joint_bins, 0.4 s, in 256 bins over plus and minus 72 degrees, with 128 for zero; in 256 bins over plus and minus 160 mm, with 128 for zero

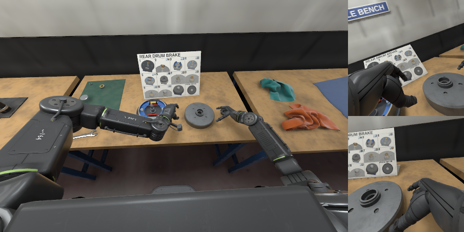R joints 7 42 -12 86 74 -37 21, 544 -300 55, 18 69 -71, 96 -27 -1, 61, tips 13 -11 103, 13 89 104, 5 37 63, -8 33 56, -18 33 50. L joints 76 25 -114 113 -10 -66 129, 501 -43 147, 39 -45 -81, -89 3 -45, 28, tips 12 -12 105, 13 -67 106, 5 -36 62, -8 -34 56, -18 -33 50. Torso joints 783. Base. Head -3 54. Camera 126 -5 643, 58 -3 -81, -5 -100 0

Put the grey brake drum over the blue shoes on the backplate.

128 128 128 128 128 128 128 193 128 128 128 128 128 128 128 128 128 128 128 128 128 128 128 118 123 140 106 145 149 144 191 128 141 127 128 117 127 128 128 128 128 128 128 128 128 128 128 128 128 128 128 128
